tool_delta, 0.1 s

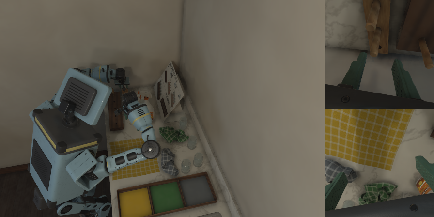R -176 1129 986, 0 100 0, -66 0 75, 110. L -305 1268 1494, -3 91 42, -100 -1 -7, 42. Base. Camera 1396, 1 71 70, 100 -1 0

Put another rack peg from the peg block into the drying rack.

R500500500 L504487525502500501500 B500500500
